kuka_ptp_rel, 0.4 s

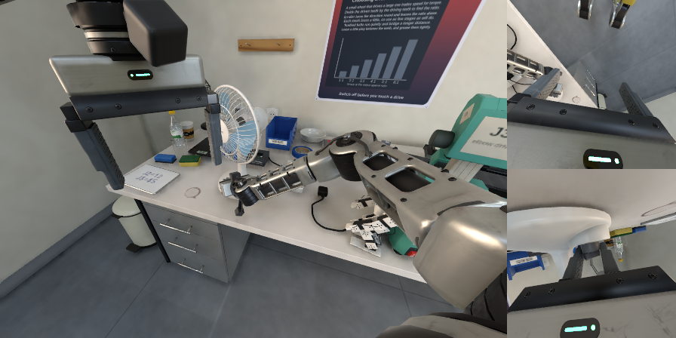R joints 83 32 -121 81 2 -46 115, 661 -203 54, 91 -3 -42, 3 100 0, 31. L joints 113 7 -72 90 -66 109 -90, 340 -28 362, 0 0 -100, 0 100 0, 110. Torso joints 314. Camera 119 -39 486, 74 -37 -56, -44 -90 0

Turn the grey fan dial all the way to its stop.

R: GRIP(46.0)
